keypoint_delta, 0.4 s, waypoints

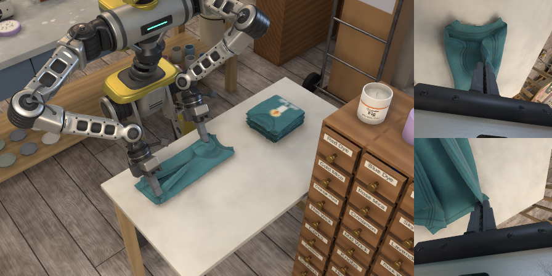R -180 1094 899, 33 87 -36, 58 -49 -65, 3. L -36 1083 1117, 26 84 -48, 41 -54 -73, 3. Base. Camera 1139, -2 70 72, 100 2 0

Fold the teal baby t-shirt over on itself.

R512484488490505510486512514 L506485489496507510499501504 B500500500
